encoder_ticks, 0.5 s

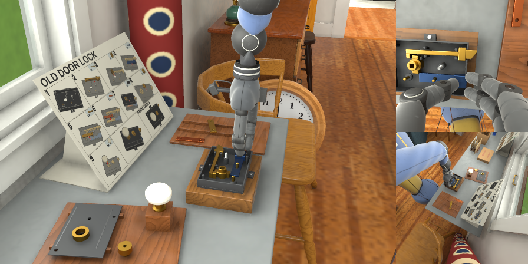R joints 117 37 -120 126 -66 9 -78, 618 -158 75, 2 3 -100, -29 -96 -3, 10, tips 0 -17 177, 15 15 178, -15 15 178. Torso joints 579. Base. Camera 760 706 580, -4 -88 -47, -100 4 0
3381,2470,681,3482,1300,2148,1162,10,0,-17,177,15,15,178,-15,15,178,579,0,0,2048

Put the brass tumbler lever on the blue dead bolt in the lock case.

3431,2514,690,3529,1286,2109,1255,8,0,-16,176,15,15,178,-15,14,178,580,0,0,2048
